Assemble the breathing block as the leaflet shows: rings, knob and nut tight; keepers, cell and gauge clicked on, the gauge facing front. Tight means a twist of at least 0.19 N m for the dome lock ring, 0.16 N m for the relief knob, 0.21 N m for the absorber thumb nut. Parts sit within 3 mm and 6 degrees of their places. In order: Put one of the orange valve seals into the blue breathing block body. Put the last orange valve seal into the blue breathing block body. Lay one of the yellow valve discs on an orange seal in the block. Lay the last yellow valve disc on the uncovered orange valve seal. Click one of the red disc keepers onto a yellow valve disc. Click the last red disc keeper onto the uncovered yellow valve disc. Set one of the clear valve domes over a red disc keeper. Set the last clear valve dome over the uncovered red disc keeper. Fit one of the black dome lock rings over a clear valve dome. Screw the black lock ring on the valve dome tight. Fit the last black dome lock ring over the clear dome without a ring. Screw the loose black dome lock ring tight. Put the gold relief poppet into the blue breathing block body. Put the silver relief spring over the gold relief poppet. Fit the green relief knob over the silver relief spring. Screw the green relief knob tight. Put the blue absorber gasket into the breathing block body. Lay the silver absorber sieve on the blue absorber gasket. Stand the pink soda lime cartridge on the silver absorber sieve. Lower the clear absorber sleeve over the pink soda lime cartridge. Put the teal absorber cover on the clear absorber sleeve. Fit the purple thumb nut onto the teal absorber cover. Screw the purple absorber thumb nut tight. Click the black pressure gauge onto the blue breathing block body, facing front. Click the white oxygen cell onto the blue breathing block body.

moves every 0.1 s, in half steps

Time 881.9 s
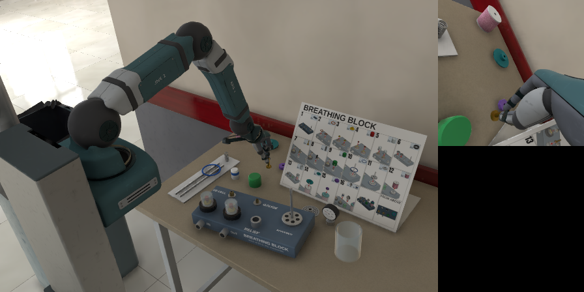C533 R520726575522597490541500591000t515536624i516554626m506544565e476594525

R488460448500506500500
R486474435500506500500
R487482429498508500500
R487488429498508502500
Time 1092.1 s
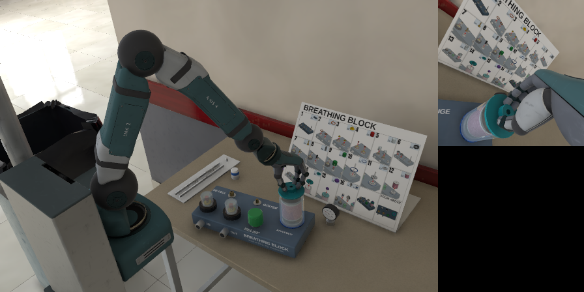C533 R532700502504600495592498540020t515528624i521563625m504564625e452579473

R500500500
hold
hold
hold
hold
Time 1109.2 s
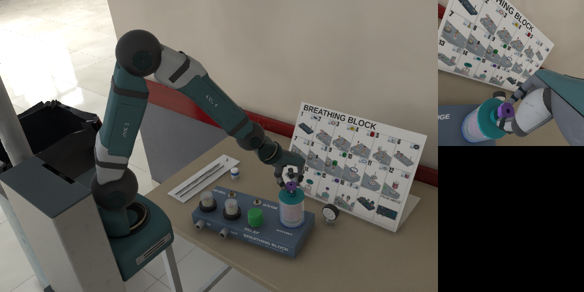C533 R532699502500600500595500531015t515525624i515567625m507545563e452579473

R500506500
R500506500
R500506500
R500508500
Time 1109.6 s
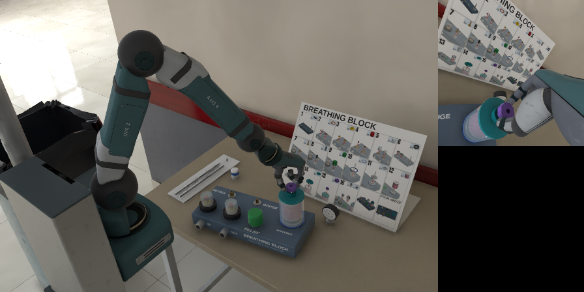C533 R532700502500600500595500531015t515525624i515567625m507545563e453579473

R500506500
R500500500
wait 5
Ri501492498
Rt500500499i500500499m500500502
Rt500495500i500505500
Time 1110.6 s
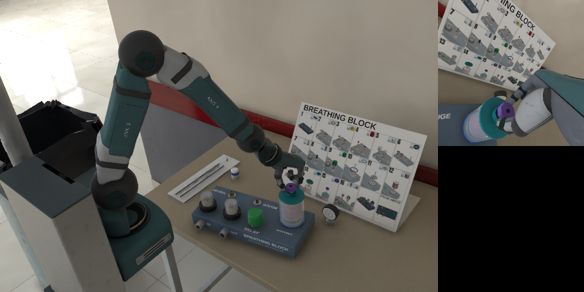C533 R532700502500600500595500531016t515525624i515567625m507545563e453579473

Rt496496500i504504500m500500503
Rt489499500i510501500m500500503
Rt484505500i516495500
Rt484508500i515492500
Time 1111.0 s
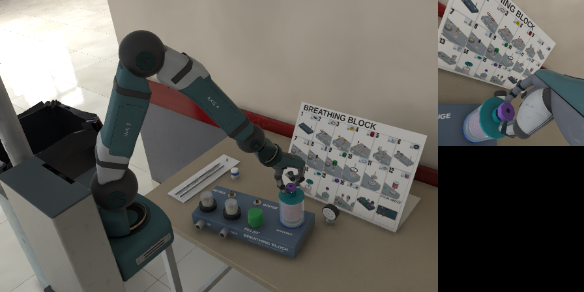C533 R532701502500600500595500531020t508522624i522570625m507545566e453579473

Rt491509500i508492500m500500501
Rt500510500i500491499m500500501
Rt507511500i495490498m500500502
Rt508510500i494490498
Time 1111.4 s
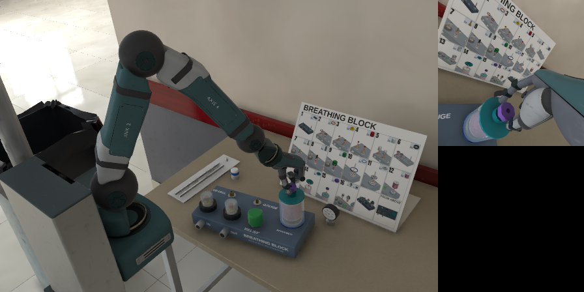C533 R532701502500600500595500531004t498532624i531559625m507545568e453579473

Rt509505500i495494499
hold
R502500500t510504499i494496498
Rt511504499i493496497
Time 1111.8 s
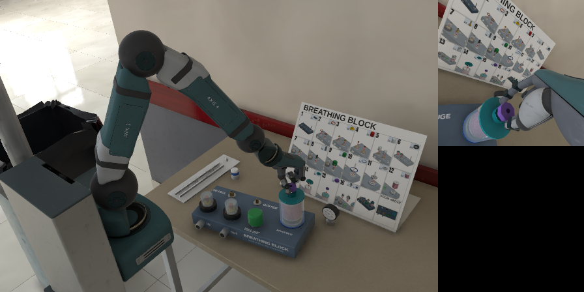C533 R532701502501600500595500531007t500531624i529560626m507545569e453579473

Rt512505498i492496497
Rt512506498i492495497
Rt512507498i493494498
Rt511508498i495493498
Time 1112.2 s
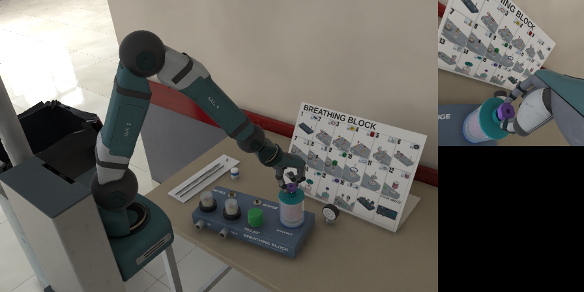C533 R532701502500600500595500531014t509526624i519565625m507545569e453579473

Ri497493498
Rt504498500i498503500
Rt502495500i499506500
Rt499496500i501505500
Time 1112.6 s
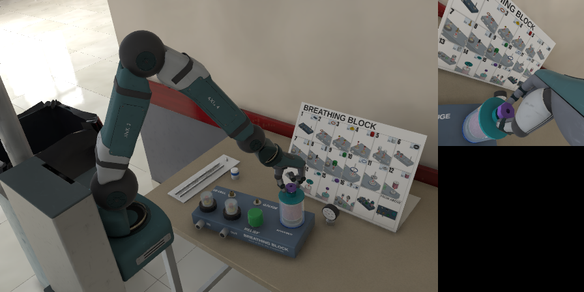C533 R532701502501600500595500531018t514523624i515568625m507545569e453579473

Rt492499500i507502500
Rt486503500i514497500
Rt484508500i516493500
Rt488509500i511491500
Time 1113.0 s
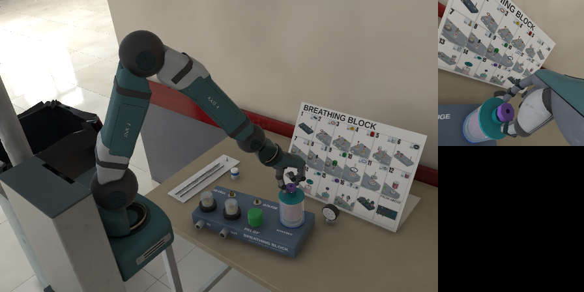C533 R532701502500600500595500531017t502524625i528568625m507545569e453579473

Rt497510499i503491499
Rt504510499i496490498
Rt508510499i493490498
Rt509506500i495494499
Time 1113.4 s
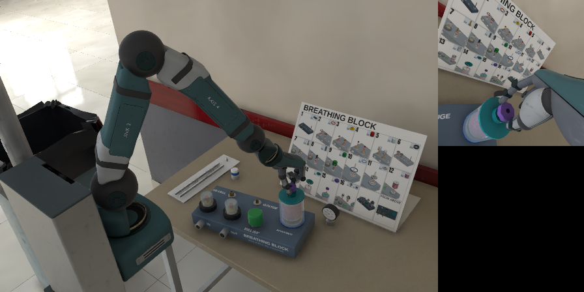C533 R532701502500600500595500531004t498533624i531559625m507545569e453579473

Rt509505500
Rt510504500i495495498
Rt511505499i494496497
Rt512505499i493496498
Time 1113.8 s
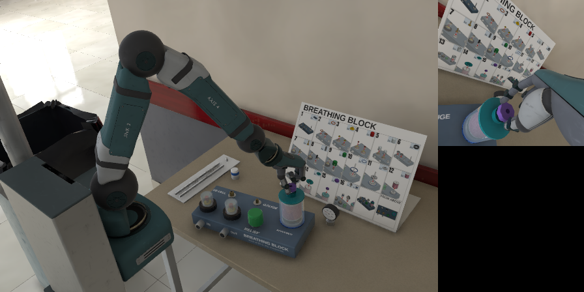C533 R532701502501600500595500531008t501529624i527561625m507545569e453579473

Rt512506499i492496498
Rt512507498i492495498
Rt511508498i493493498
Rt510509498
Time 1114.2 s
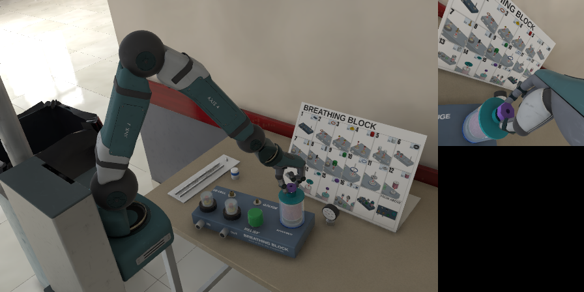C533 R532701502500600500595500531014t509526625i519565626m507545569e453579473

Rt505499500i497502500
Rt503496500i499505500
Rt501496500i500505500
Rt496497500i505503500
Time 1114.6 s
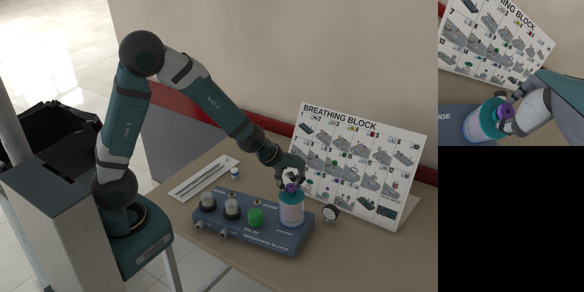C533 R532701502500600500595500531020t514522625i515570626m507545569e453579473

Rt488501500i511499500
Rt484506500i516494500
Rt485509499i514492499
Rt494510499i507491499
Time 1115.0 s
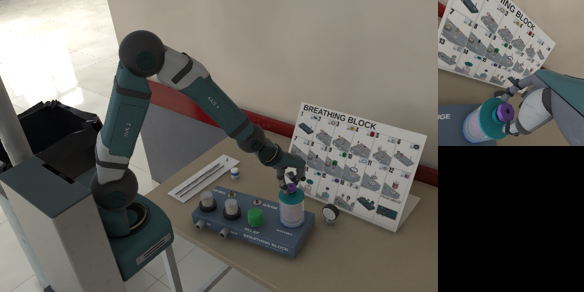C533 R532701502500600500595500531015t499525625i531566626m507545569e453579473

Rt502510500i499491499
Rt507510500i494490499
Rt509507500i494492498
Ri495494498
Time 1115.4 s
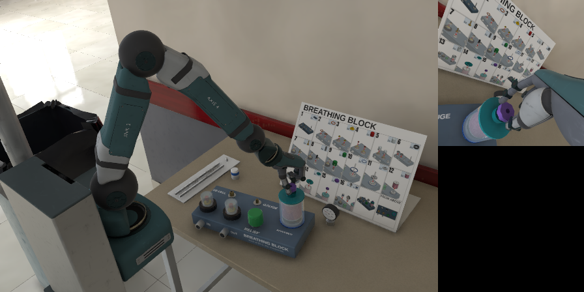C533 R532700502500600500595500531005t498532625i531559625m507545569e453579473

Rt509505500i495495498
Rt510505499i494496498
Rt511505499i493496498
Rt512505498i492496497
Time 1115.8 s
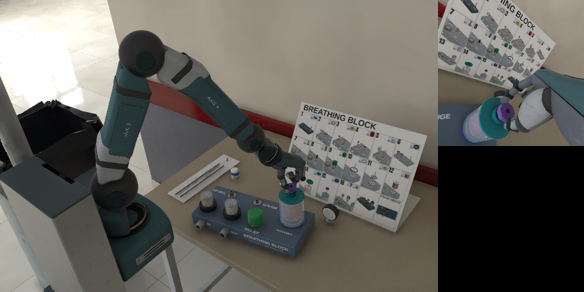C533 R532701502500600500595500531010t502529624i526562626m507545569e453579473

Rt513506498i493495497
Rt512508498i493494498
Rt511509498i495492498
Rt506500500i496501500
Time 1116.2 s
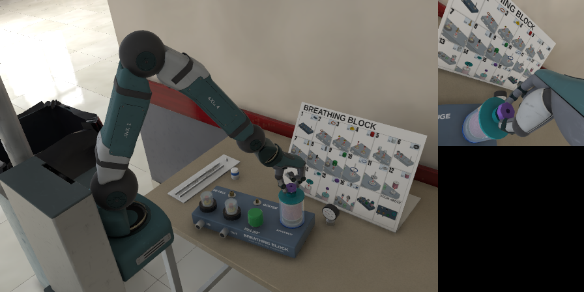C533 R532701502500600500595500531015t510525624i518566625m507545569e453579473

Rt503497500i498503500
Rt501496500i499505500
Rt498497500i502504500
Rt492500500i509501500
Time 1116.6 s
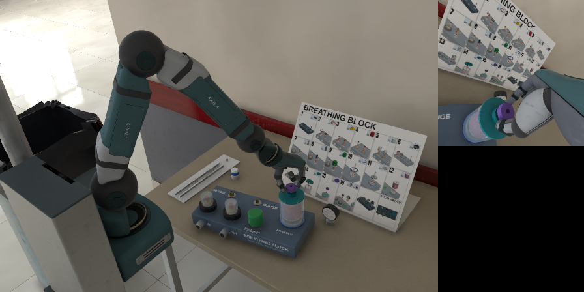C533 R532701502501600500595500531021t513522624i515570625m507545569e453579473

Rt486504500i515496500
Rt484508500i516492500
Rt490509500i510491500
Rt498510499i501491499
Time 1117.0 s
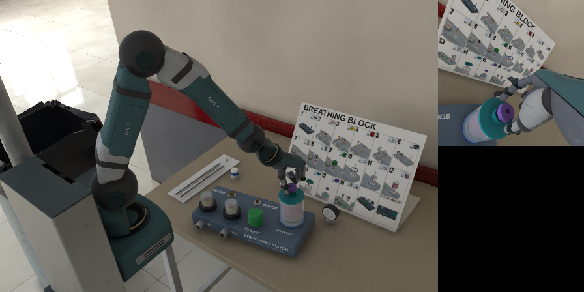C533 R532701502500600500595500531015t498525625i532566626m507545569e453579473

Rt506511499i495490498
Rt508510499i493490497
R500500500t508506500i495494498
Rt508505500i495495498
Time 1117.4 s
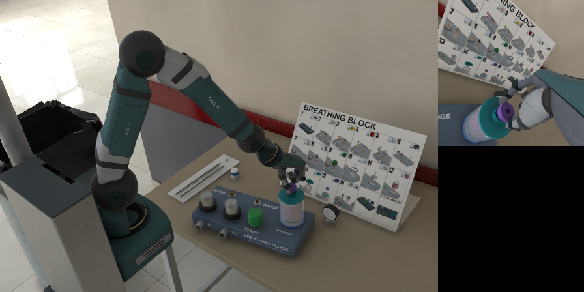C533 R532701502500600500595500531005t498532624i530559625m507545569e453579473

Rt510504499i495495498
Rt511504499i494496498
Rt512505499i493496498
Rt512506499i492495498
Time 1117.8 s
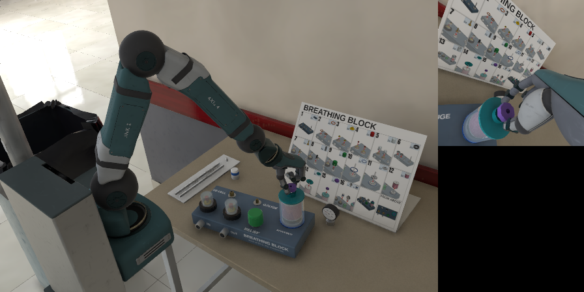C533 R532701502500600500595500531010t502529624i526562625m507545569e453579473

Rt513507498i493494497
Rt512508498i494493498
Ri496492498
Rt505499500i497502500
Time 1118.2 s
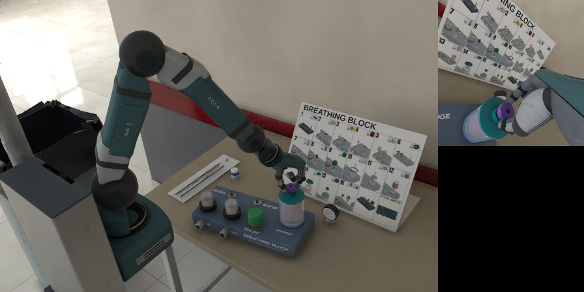C533 R532701502500600500595500531016t512525625i516566626m507545569e453579473

Rt503496500i499505500
Rt501496500i501505500
R500500500t495498500i506502500
Rt487503500i512498500
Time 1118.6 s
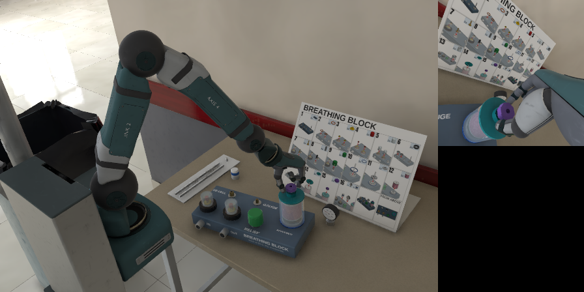C533 R532701502501600500595500531022t513521625i517571626m507545569e453579473

Rt484507500i516493500
Rt487509499i513491499
Rt495509499i505491499
Rt503510500i497491499
